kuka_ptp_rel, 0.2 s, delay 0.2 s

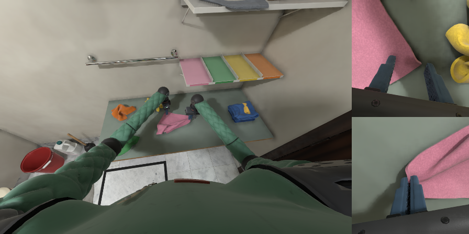R joints 13 25 -24 104 35 -100 29, 663 -212 804, 0 14 -99, 0 99 14, 3. L joints 36 10 -49 77 35 -98 -34, 776 -22 788, -7 -1 -100, 97 22 -7, 46. Torso joints 854. Base. Head -9 54. Camera 135 -13 1603, 57 -9 -82, -15 -99 0

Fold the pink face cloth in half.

R: GRIP(1.4)
L: PTP_REL {A1 -0.22, A2 -0.12, A3 -0.17, A4 -0.51, A5 -0.20, A6 0.61, A7 -0.11}
